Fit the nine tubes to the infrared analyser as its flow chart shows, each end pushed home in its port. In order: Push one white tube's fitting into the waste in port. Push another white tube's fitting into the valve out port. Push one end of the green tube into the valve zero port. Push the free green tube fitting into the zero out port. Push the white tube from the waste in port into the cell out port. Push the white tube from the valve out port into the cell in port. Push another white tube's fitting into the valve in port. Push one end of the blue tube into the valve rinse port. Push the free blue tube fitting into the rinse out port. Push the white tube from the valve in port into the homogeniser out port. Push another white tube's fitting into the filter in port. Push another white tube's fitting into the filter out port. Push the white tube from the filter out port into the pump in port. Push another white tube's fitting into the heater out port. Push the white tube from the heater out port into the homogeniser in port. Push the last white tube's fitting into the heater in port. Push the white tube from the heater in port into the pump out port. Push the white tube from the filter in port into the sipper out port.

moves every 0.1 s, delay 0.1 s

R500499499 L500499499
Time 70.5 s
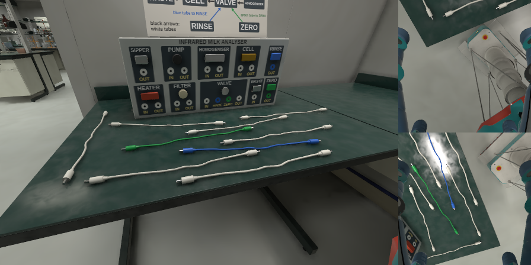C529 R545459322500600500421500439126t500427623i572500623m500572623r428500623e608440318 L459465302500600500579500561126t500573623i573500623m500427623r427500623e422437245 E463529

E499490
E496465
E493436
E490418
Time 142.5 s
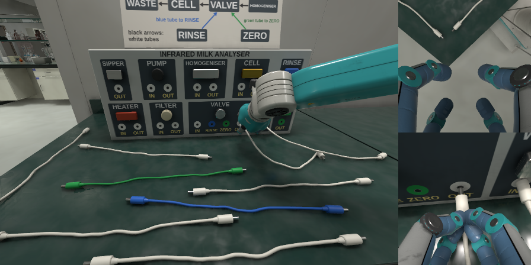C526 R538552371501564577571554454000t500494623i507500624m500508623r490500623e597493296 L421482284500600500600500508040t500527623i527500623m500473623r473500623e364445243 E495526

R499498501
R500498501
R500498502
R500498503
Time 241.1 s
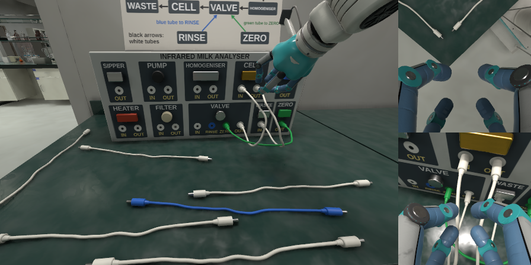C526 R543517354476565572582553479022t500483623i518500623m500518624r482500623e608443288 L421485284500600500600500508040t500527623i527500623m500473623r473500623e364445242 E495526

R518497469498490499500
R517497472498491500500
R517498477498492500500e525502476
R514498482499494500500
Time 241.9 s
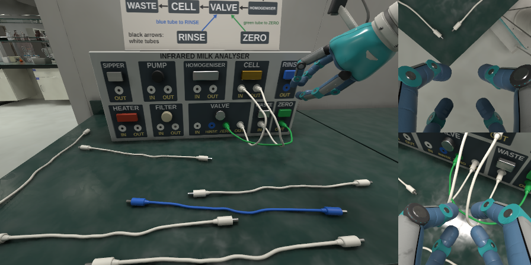C526 R554516337464568564585552493022t500483623i518500623m500518624r482500623e627442271 L421485284500600500600500508040t500527623i527500623m500473623r473500623e364445242 E495526

R500499500500500500500
hold
R496500497500497500500
R491502494500493500500
R486505492500489500500e500506504
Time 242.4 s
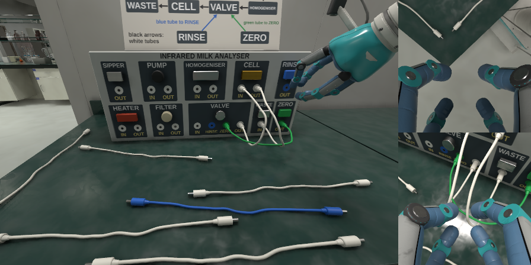C526 R553516337462568563586551496022t500483623i518500623m500518624r482500623e627442271 L421485284500600500600500508040t500527623i527500623m500473623r473500623e364445242 E495526

R482507491500485500500
R479509490499484499500
R478511489499484499500e492505512
R478512489500484500500
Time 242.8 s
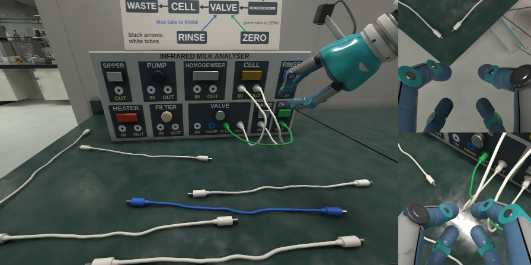C526 R546520333451569554585551512022t500483623i518500623m500518624r482500623e625444274 L421485284500600500600500508040t500527623i527500623m500473623r473500623e364445242 E495526

R479513490500485500500
R478514490499485500500
R477515490499484499500
R478517490500484499500e482507518
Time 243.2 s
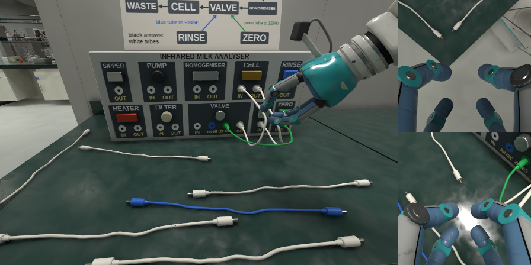C526 R534528328439570538579551534022t500483623i518500623m500518624r482500623e618447283 L421485284500600500600500508040t500527623i527500623m500473623r473500623e364445242 E495526

R478517490500484500500
R477518490499484500500
R476518490500485499500
R476518490500485499500
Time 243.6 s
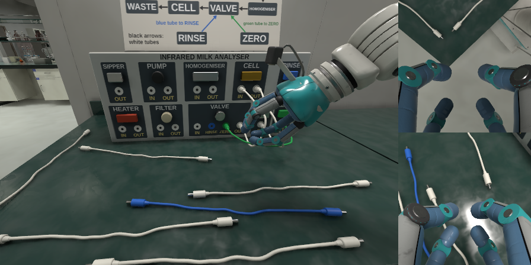C526 R525536324433570524571550550022t500483623i518500623m500518624r482500623e610449289 L421485284500600500600500508040t500527623i527500623m500473623r473500623e364445242 E495526

R477520490500484500500
R476522490500484500500
R475524491500485500500
R477523492500486500500
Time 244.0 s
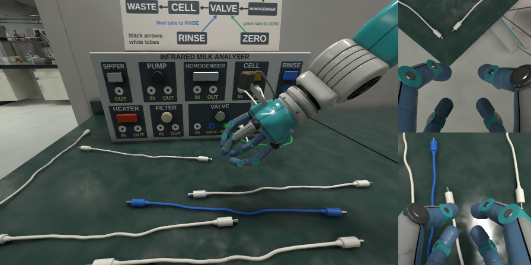C526 R514545319430571508557550565022t500483623i518500623m500518624r482500623e597453297 L421485284500600500600500508040t500527623i527500623m500473623r473500623e364445242 E495526

R481520494500488500500
R486515495500491500500
R490510496500494500500
R496505498
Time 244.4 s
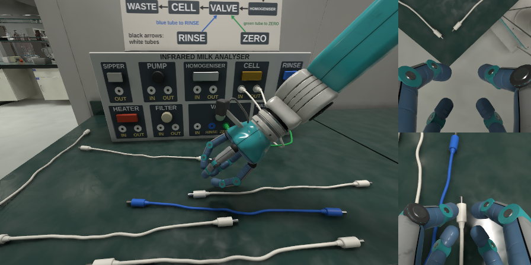C526 R506555316429570494544550574022t500483623i518500623m500518624r482500623e584459301 L421485284500600500600500508040t500527623i527500623m500473623r473500623e364445242 E495526

hold
hold
hold
hold
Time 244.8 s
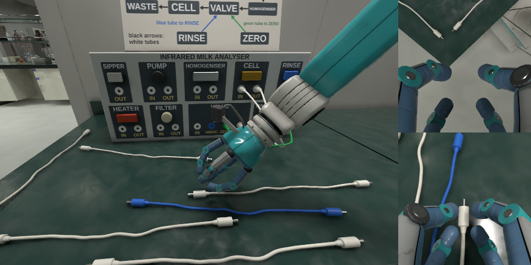C526 R505557316430571493542550575022t500483623i518500623m500518624r482500623e582460302 L421485284500600500600500508040t500527623i527500623m500473623r473500623e364445242 E495526

hold
R500499499
R500502499
R500504498
R500504498
R500504498500501500500
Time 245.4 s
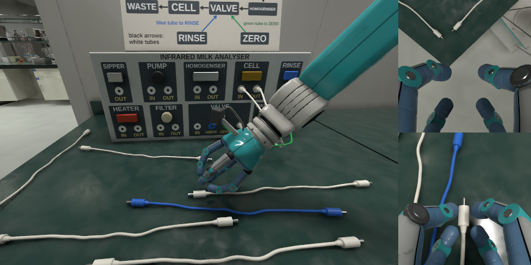C526 R505558316430571493542550575022t500483623i518500623m500518624r482500623e582461302 L421485284500600500600500508040t500527623i527500623m500473623r473500623e364445242 E495526

R500503498
R500503499
R500503499501501500500
R499504499
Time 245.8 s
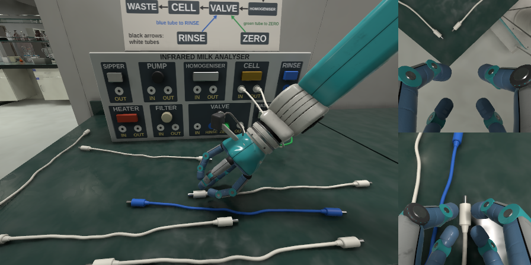C526 R505560316429571493543550575022t500483623i518500623m500518624r482500623e582464302 L421485284500600500600500508040t500527623i527500623m500473623r473500623e364445242 E495526

R500504499500500500500
R500503499
R501503499
R501502499
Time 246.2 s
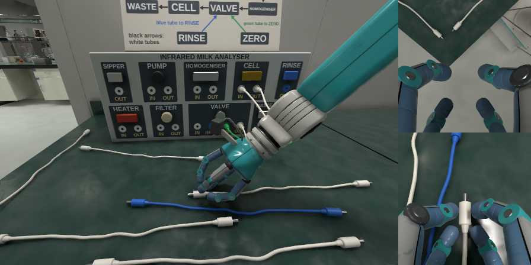C526 R505563315429571494544550575022t500483623i518500623m500518624r482500623e583466302 L421485284500600500600500508040t500527623i527500623m500473623r473500623e364445242 E495526

R501502499
R500502500
R499501500
R500502499
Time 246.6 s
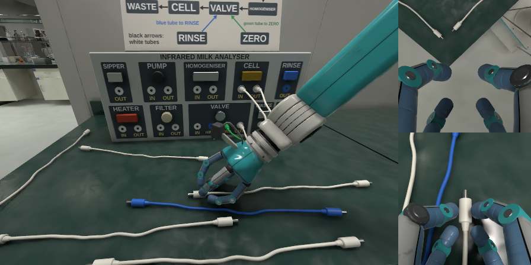C526 R505564315429571494543550575022t500483623i518500623m500518623r482500623e583468302 L421485284500600500600500508040t500527623i527500623m500473623r473500623e364445242 E495526

R501503499m500501500
R500498499
hold
hold
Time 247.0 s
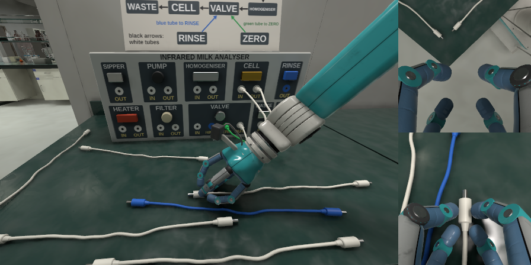C526 R505565315429571494543550575020t500483623i518500623m500516623r484500623e583468303 L421485284500600500600500508040t500527623i527500623m500473623r473500623e364445242 E495526

hold
Rr498500500
hold
Rt500505500i495500500m500496500r504500500
R501498499
Rt500505500i494500500m500495500
Rt500505500i494500500m500495500r505500500
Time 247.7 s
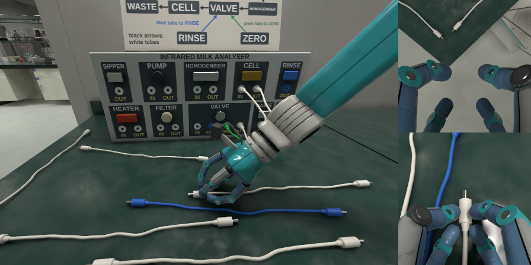C526 R505564315430571494544550575015t500486623i515500624m500515623r485500623e583468302 L421485284500600500600500508040t500527623i527500623m500473623r473500623e364445242 E495526

Rt500505500i494500500m500495500r505500500
Rt500505500i494500500m500495500r505500500
Rt500505500i494500500m500500499r500500499
R500499500t500505499i493500500m500500499r500500499
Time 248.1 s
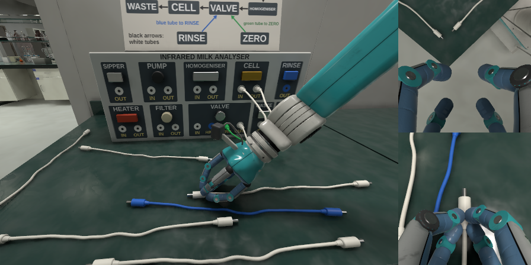C526 R505564315429571494543550575006t500492624i509500624m500511624r488500624e583468302 L421485284500600500600500508040t500527623i527500623m500473623r473500623e364445242 E495526

R500500500t500506499i491500501
R500501499t500502498i491500499m500498499r502500499
Rt500508495i487500491m500489495r511500495
Rt500509495i486500489
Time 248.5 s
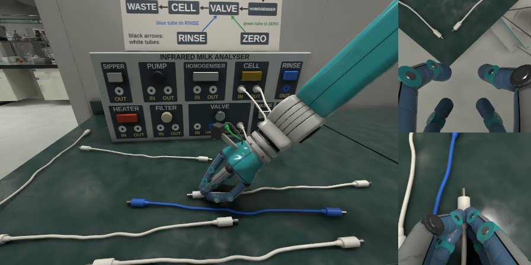C526 R505564316429570494543550575004t500493624i506500628m500511623r488500623e583468303 L421485284500600500600500508040t500527623i527500623m500473623r473500623e364445242 E495526

hold
R500500498i486500490m500491496r510500495
Rt500508496i485500490m500490495r511500494
Rt500509495i483500490m500489494r513500494
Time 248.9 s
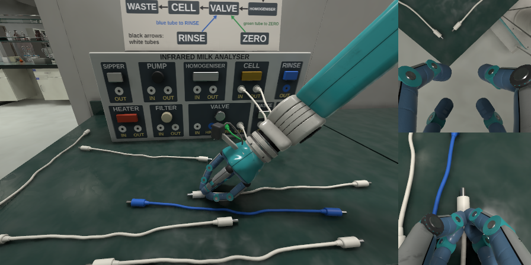C526 R505564316429570494543550575000t500495623i507500625m500509622r489500623e583468302 L421485284500600500600500508040t500527623i527500623m500473623r473500623e364445242 E495526

Ri482500489m500487493r514500493
Rt500510494i481500488m500486492r515500492
Rt500511493i480500487m500485491r516500491
R500497499t500512493i478500486m500484490r517500490
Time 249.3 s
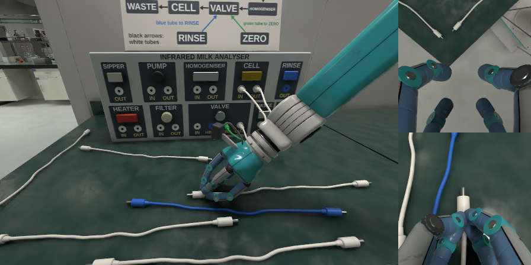C526 R505564316429571494543550575000t500496623i507500625m500509623r490500623e583468302 L421485284500600500600500508040t500527623i527500623m500473623r473500623e364445242 E495526

R501492499t500513492i477500484m500483489r518500488
R501486499i476500484m500481488r520500488
R503481500500501500500t500514491i475500482m500480487r521500486
R504478503500502500500i474500481m500479486r522500486
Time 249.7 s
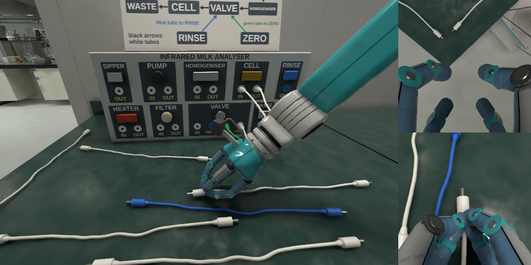C526 R505562315429571494543550575000t500497622i506500625m500509623r490500623e583465302 L421485284500600500600500508040t500527623i527500623m500473623r473500623e364445242 E495526

R503478507500503501500t500515490i473500480m500478485r523500485
R501479511500503502500i472500479m500477484r524500484
R500481515500503501500t500516489i471500478m500476483r525500483
R499482517500503501500t500517488i470500476m500475482r526500481
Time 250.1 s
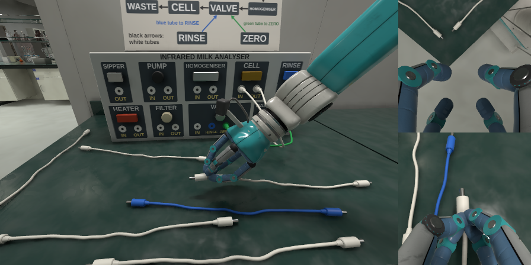C526 R506553319428570497546551573000t500497622i506500625m500509623r490500623e585458301 L421485284500600500600500508040t500527623i527500623m500473623r473500623e364445242 E495526

R498485517500502501500t500518487i469500475m500474480r527500480
R498488515500502501500i468500474m500473480r528500479
R499491512t500519486i467500472m500472478r529500478
R500494508500501500500t500519485i466500471m500471477r530500476
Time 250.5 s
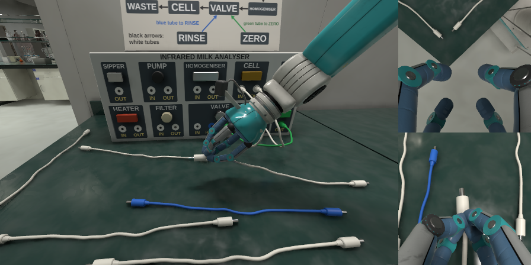C526 R506547327427569499548551571000t500498622i506500625m500509623r490500623e582453301 L421485284500600500600500508040t500527623i527500623m500473623r473500623e364445242 E495526

Rt500520485i466500470m500470476
R500498500i465500469m500470475r531500475
hold
hold
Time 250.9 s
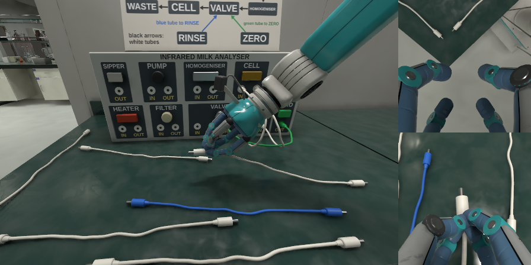C526 R506546329427569500548551571000t500499621i506500625m500509623r490500623e581452301 L421485284500600500600500508040t500527623i527500623m500473623r473500623e364445242 E495526

hold
hold
hold
hold
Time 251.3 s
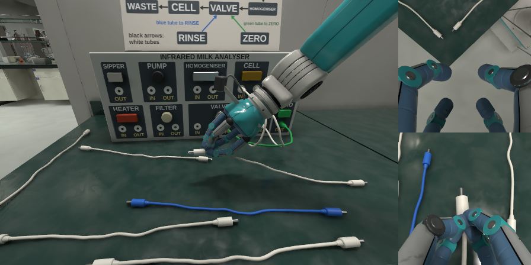C526 R506546328427569500548551571000t500499621i506500625m500509623r490500623e581452301 L421485284500600500600500508040t500527623i527500623m500473623r473500623e364445242 E495526

hold
hold
hold
hold
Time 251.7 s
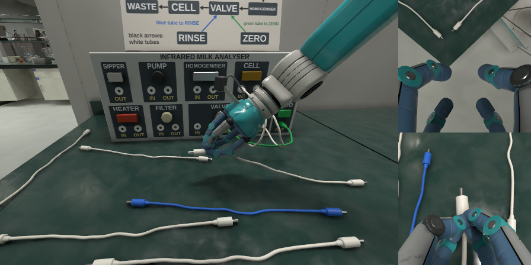C526 R506546328427569500548551571000t500499621i506500625m500509623r490500623e581452301 L421485284500600500600500508040t500527623i527500623m500473623r473500623e364445242 E495526

hold
hold
hold
hold
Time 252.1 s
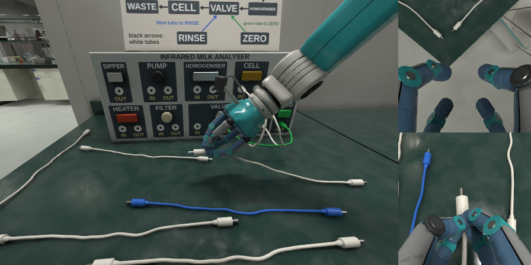C526 R506546328427569500548551571000t500499621i506500625m500509623r490500623e581452301 L421485284500600500600500508040t500527623i527500623m500473623r473500623e364445242 E495526

hold
hold
hold
hold
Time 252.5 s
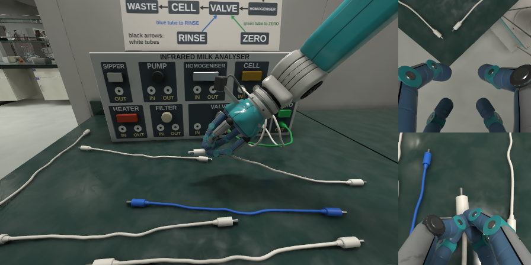C526 R506546328427569500548551571000t500499621i506500625m500509623r490500623e581452301 L421485284500600500600500508040t500527623i527500623m500473623r473500623e364445242 E495526

hold
hold
hold
hold
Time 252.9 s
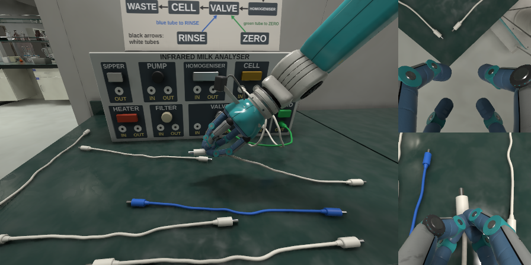C526 R506546328427569500548551571000t500499621i506500625m500509623r490500623e581452301 L421485284500600500600500508040t500527623i527500623m500473623r473500623e364445242 E495526

hold
hold
hold
hold
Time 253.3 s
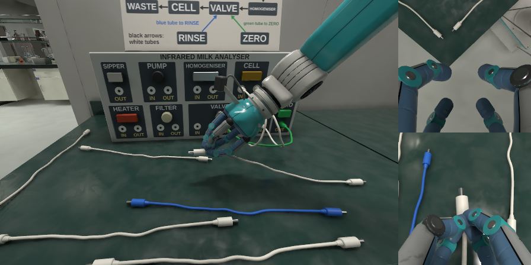C526 R506546328427569500548551571000t500499621i506500625m500509623r490500623e581452301 L421485284500600500600500508040t500527623i527500623m500473623r473500623e364445242 E495526

hold
hold
hold
hold
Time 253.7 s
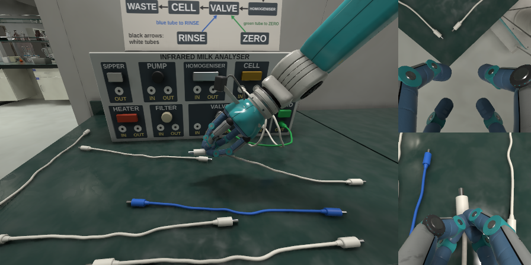C526 R506546328427569500548551571000t500499621i506500625m500509623r490500623e581452301 L421485284500600500600500508040t500527623i527500623m500473623r473500623e364445242 E495526

hold
hold
hold
hold
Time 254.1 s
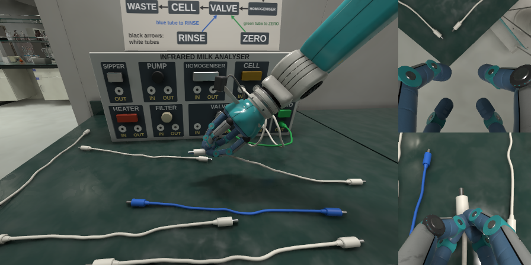C526 R506546328427569500548551571000t500499621i506500625m500509623r490500623e581452301 L421485284500600500600500508040t500527623i527500623m500473623r473500623e364445242 E495526

hold
hold
hold
hold
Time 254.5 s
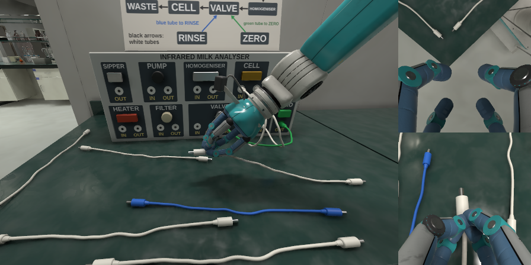C526 R506546328427569500548551571000t500499621i506500625m500509623r490500623e581452301 L421485284500600500600500508040t500527623i527500623m500473623r473500623e364445242 E495526

hold
hold
hold
hold
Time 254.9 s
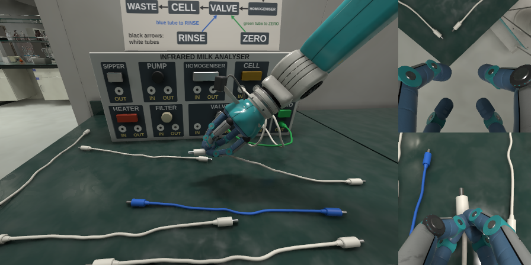C526 R506546328427569500548551571000t500499621i506500625m500509623r490500623e581452301 L421485284500600500600500508040t500527623i527500623m500473623r473500623e364445242 E495526

hold
hold
hold
hold
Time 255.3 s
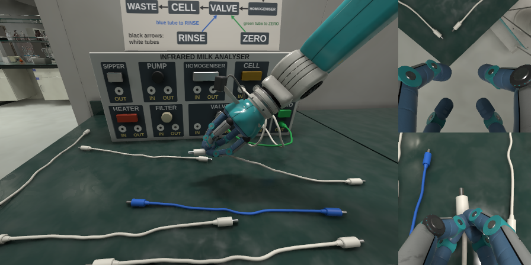C526 R506546328427569500548551571000t500499621i506500625m500509623r490500623e581452301 L421485284500600500600500508040t500527623i527500623m500473623r473500623e364445242 E495526

R499498503500504501500
R499498507500508501500
R499497510500511500500
R498497513501514500500
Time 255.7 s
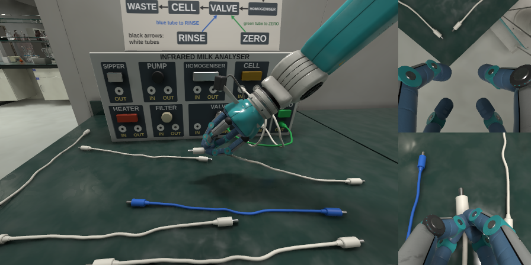C526 R505546331427568506553552567000t500499621i506500625m500508623r490500623e583454301 L421485284500600500600500508040t500527623i527500623m500473623r473500623e364445242 E495526

R498497514501516501500
R498497514501516501500
R498497513501516501500
R497497512500516501500
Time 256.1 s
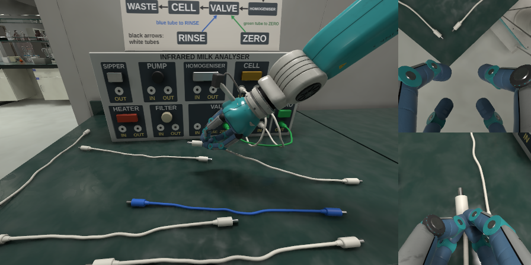C526 R505546337429567521566552555000t500499621i506500625m500508622r491500623e589459300 L421485284500600500600500508040t500527623i527500623m500473623r473500623e364445242 E495526

R497498512500516501500e515529497
R498498512501516501500
R498498512501516501500 L500499499
R498499511500516500500
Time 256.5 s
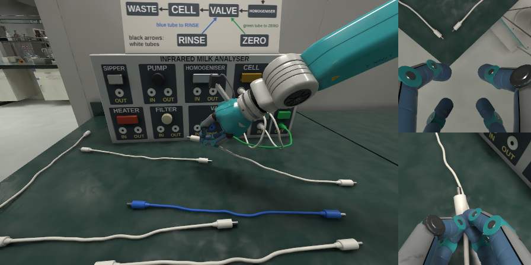C526 R504547343436566538576552538000t500499621i506500625m500508622r491500623e596473299 L421487284500600500600500508040t500527623i527500623m500473623r473500623e364446242 E495526

R497497512501516500500
R496497511501516501500
R497498509501516501500
R498498509501516501500
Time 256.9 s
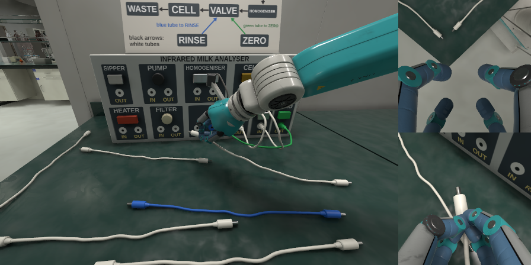C526 R503547349446566552583553518000t500499621i506500625m500508622r491500623e595483299 L421487284500600500600500508040t500527623i527500623m500473623r473500623e364446242 E495526

R498499508501516500500
R498501508500516500500e485510504
R497503507500516500500
R497504506500516500500
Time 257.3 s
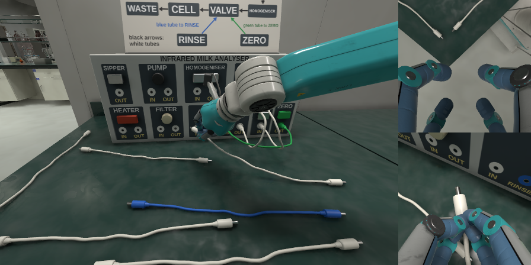C526 R503546353460565564585553498000t500499621i506500625m500508622r491500623e590489299 L421486284500600500600500508040t500527623i527500623m500473623r473500623e364446242 E495526

R498504506500516500500
R498506505500516500500
R498506506500515500500
R498506507500515500500
